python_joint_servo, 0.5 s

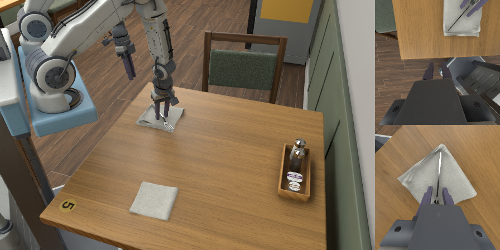R joints -9 52 120 63 13 -144, 633 -76 20, 0 21 -98, 100 2 0, 26. L joints 0 33 138 74 13 -114, 589 133 106, 9 -22 -97, -66 -74 10, 20. Torso joints 717. Camera 269 -1019 778, 35 69 -63, 89 -45 0
right.servo_j([-0.163, 0.910, 2.090, 1.098, 0.232, -2.513])
right.gripper.move(0.026)
left.servo_j([0.002, 0.569, 2.416, 1.289, 0.228, -1.990])
left.gripper.move(0.020)
torso.move(0.717)

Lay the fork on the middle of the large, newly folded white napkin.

right.servo_j([-0.161, 0.706, 2.146, 0.694, 0.326, -2.095])
